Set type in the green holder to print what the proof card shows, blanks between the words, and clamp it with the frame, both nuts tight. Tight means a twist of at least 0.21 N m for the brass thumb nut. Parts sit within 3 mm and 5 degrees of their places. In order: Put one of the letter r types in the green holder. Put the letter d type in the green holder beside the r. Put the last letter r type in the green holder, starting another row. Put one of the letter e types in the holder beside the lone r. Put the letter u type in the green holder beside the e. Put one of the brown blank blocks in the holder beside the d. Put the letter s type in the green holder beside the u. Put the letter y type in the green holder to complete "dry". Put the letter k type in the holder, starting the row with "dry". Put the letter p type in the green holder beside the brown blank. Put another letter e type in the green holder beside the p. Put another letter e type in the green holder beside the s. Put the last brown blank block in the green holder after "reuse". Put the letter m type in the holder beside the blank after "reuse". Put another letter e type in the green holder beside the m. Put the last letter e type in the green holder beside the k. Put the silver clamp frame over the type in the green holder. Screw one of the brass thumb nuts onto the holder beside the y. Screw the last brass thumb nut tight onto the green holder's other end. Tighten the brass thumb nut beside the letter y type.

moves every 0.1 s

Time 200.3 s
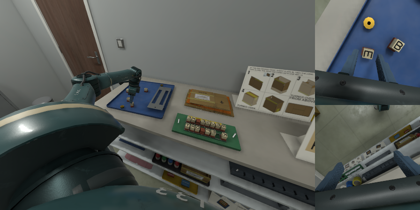C538 R602556222500600499428500570110e595512148 L448612408474596499496500600040e426547344 E544538

L500504501
L499508502
L499513502
L500514501
L500513501
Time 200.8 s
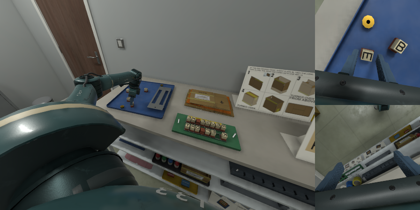C538 R602556222500600499428500570110e595512148 L447616409474596499496500600040e428549345 E544538

L500510501
hold
hold
L500500500
L500500500500499500471
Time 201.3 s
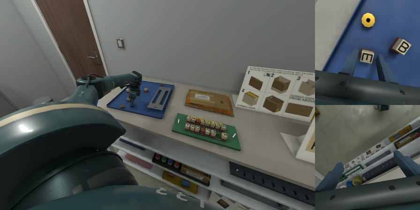C538 R602556222500600499428500570110e595512148 L447619409474596499496500600040e429550345 E544538

hold
hold
hold
hold
hold
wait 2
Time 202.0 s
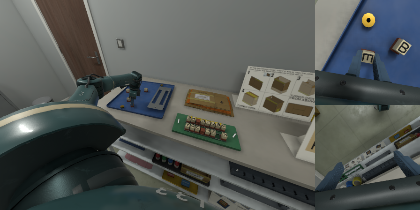C538 R602556222500600499428500570110e595512148 L447619409474596499495500600024e429550345 E544538

L500492500
L501483499500501500500
L506470496500505500500
L514464492498510499500
L528469486495521497500
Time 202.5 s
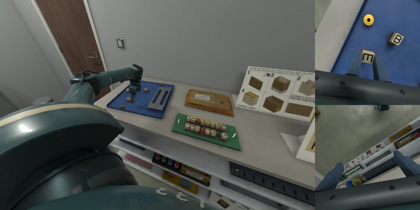C538 R602556222500600499428500570110e595512148 L452606407475597500506501600024e426547344 E544538

L542481479493532496500
L552491474492539495500
L556497471491541495500
L555500469490541495500e512498505
L555501468490542495500e516500506
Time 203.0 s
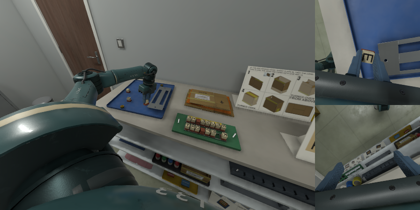C538 R602556222500600499428500570110e595511148 L478602392483599500571512569024e429545346 E544538

L554500469491542494500e519501507
L555500470492542494500e523504507
L555499471493542494500e526504507
L556500469494543494500
L555501469495542494500
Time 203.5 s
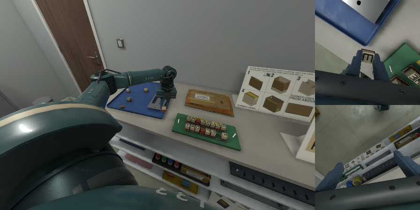C538 R602556222500600499428500570110e595512148 L504603378491600497599509505024e442547349 E544538

L556501469495543493500
L555501469496542493500
L557500469497543493500
L555499471497542493500
L554498472498542492500
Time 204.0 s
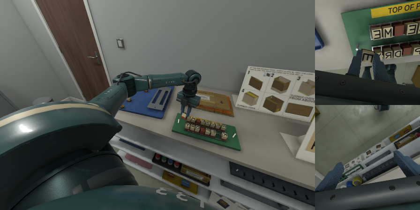C538 R602556222500600499428500570110e595512148 L537603361500600492569495428024e462550350 E544538

L554498472498542491500
L555498471499543490500
L555499470499543490500
L555500470499542491500
L549501473499537492500
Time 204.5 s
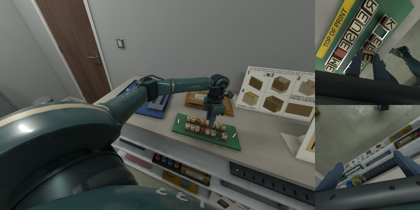C538 R602556222500600499428500570110e595512148 L566603346508599486497486401024e485551345 E544538

L540501477499531493500
L529503483500523494500
L518504489500515496500
L508504495
L503503498500502500500
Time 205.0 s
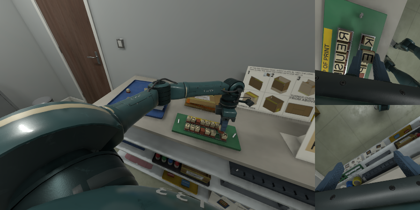C538 R602556222500600499428500570110e595512148 L578604339510598483467487406024e497552339 E544538

L500502500
L500501500500500500500
hold
hold
L499506499
L499513498
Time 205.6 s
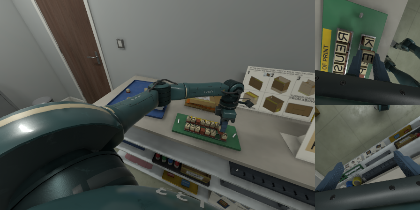C538 R602556222500600499428500570110e595512148 L577606339510598483467487407024e497553339 E544538

L499517499
L499516500
L498512500500500499500
L498509500
L499506500
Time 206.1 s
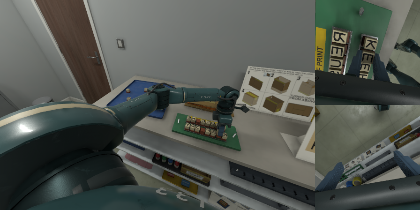C538 R602556222500600499428500570110e595512148 L577613339511598483467487407024e496556339 E544538

L501505500
L504503501
L505503502
L503504501502500496500
L500505501505500490500
